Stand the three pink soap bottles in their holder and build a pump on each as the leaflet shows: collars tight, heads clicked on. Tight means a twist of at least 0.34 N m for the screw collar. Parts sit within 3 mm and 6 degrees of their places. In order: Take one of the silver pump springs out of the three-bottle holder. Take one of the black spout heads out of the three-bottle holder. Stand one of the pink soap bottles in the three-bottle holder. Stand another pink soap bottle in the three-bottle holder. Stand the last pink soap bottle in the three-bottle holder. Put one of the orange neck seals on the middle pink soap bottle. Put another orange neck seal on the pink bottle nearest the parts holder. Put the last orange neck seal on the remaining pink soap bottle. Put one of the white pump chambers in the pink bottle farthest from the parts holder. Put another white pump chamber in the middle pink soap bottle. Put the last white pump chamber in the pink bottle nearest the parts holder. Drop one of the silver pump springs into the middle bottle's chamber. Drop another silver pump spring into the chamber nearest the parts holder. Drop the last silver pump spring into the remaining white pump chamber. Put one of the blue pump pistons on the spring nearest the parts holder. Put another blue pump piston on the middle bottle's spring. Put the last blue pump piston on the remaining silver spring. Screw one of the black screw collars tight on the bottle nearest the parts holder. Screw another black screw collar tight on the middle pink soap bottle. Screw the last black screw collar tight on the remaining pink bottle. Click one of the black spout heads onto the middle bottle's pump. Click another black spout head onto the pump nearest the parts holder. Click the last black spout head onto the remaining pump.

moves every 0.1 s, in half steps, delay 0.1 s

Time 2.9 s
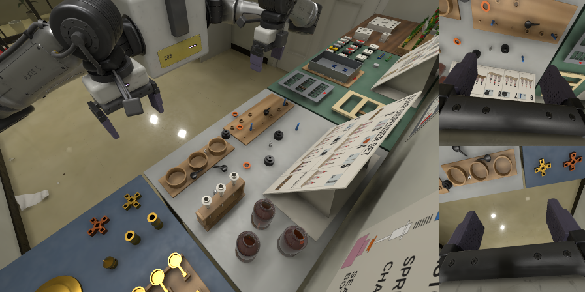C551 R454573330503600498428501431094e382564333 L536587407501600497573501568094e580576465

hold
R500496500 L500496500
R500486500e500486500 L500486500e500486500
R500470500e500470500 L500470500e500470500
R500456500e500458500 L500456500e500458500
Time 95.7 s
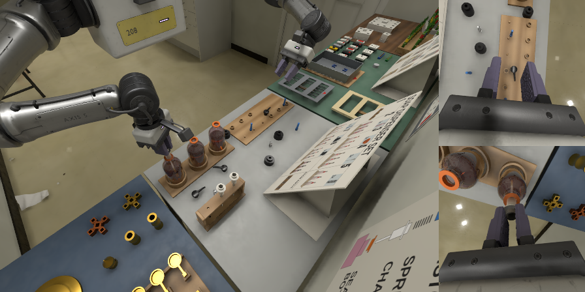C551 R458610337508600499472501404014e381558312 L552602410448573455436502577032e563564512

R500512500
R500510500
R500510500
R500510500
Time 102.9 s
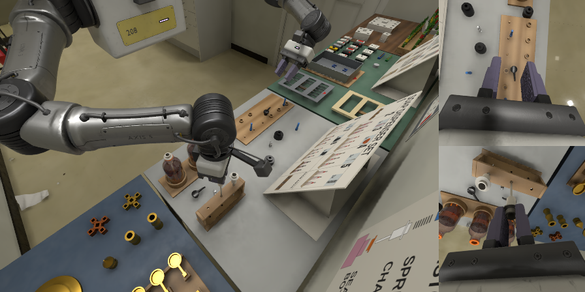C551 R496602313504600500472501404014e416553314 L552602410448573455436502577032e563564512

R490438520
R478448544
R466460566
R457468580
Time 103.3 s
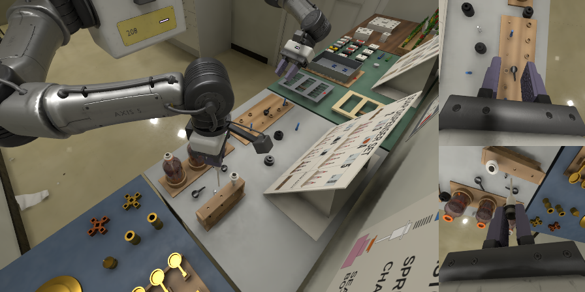C551 R492589322504600499472500404014e412549313 L552602410448573455436502577032e563565512

R453470586
R453472588
R453474588e488484498
R453474590
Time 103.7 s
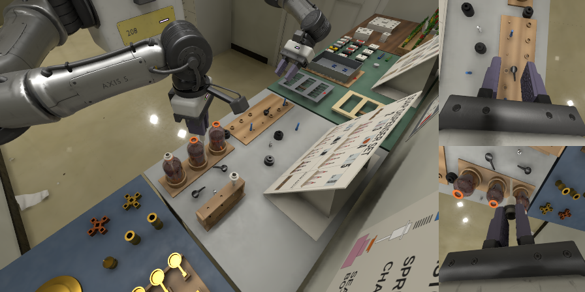C551 R482582340504600499472500404014e407546312 L552602410448573455436502577032e563564512

R455478584
R468500560502500502500
R484518532
R494518512
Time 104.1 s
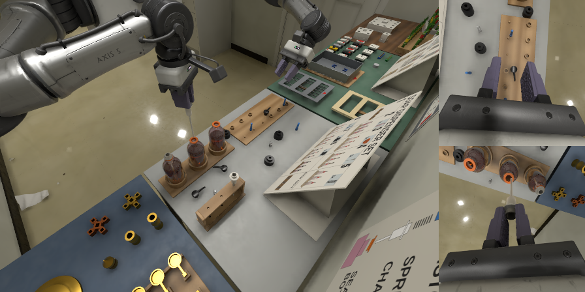C551 R475581353503600500472501404014e407546312 L552602410448573455436502577032e562564512

R498508504
hold
hold
R502514498
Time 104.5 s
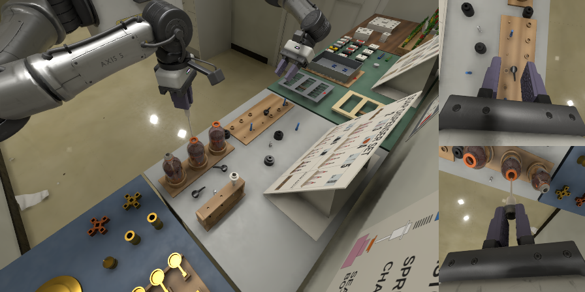C551 R475583354503600500472501404014e407547312 L552602410448573455436502577032e562564512

R504530498
R502544500
R500554500
R500564500
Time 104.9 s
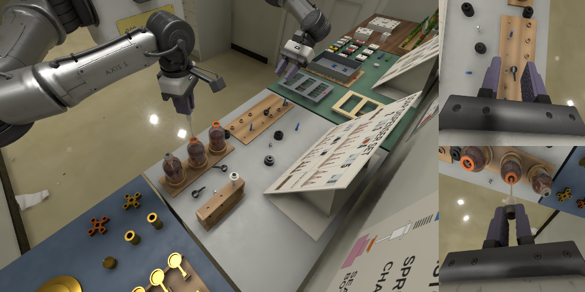C551 R475590353503600500472501404014e407551312 L552602410448573455436502577032e562564512

R500570500
R500566500e496528502
R498556500
R498532498
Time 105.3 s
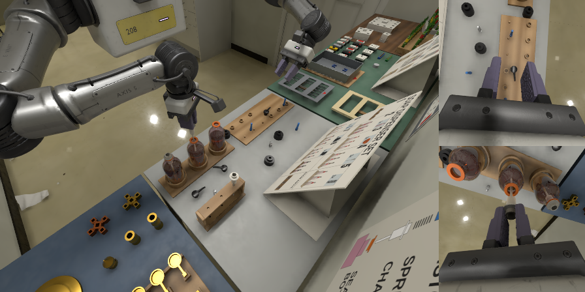C551 R475605353503600500472501404014e406558312 L552602410448573455436502577032e563565512

hold
R500500500
hold
R500500500
R502504500
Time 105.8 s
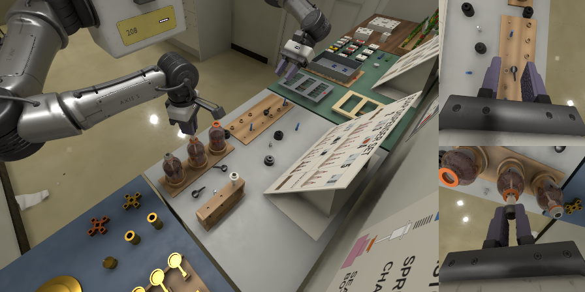C551 R475606353503600500472501404014e406559313 L552602410448573455436502577032e563564512

R502510500
R502512500
R500512500
R500512500
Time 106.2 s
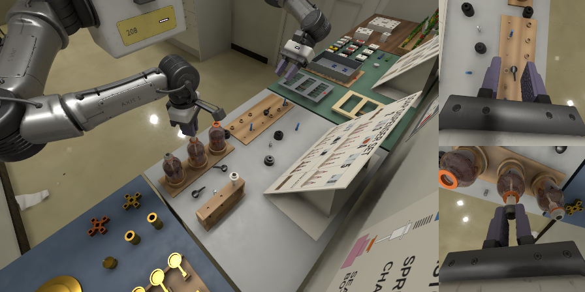C551 R475609353503600500472501404014e406560313 L552602410448573455436502577032e563564512

R500512500
R500512500
R500512500
R500510500
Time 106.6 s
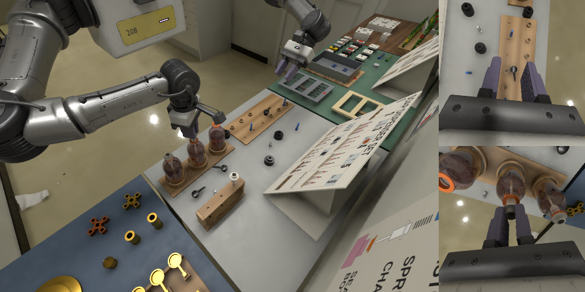C551 R475611353503600500472501404014e406562313 L552602410448573455436502577032e563564512

R500510502
R500512500
R500512500
R500512500
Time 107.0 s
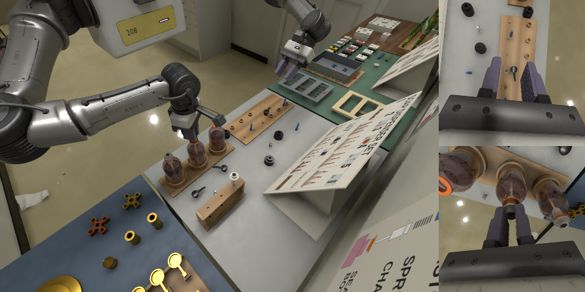C551 R475614353503600500472501404014e406563313 L552602410448573455436502577032e563564512

R500512500
R500512500
R500510500
hold
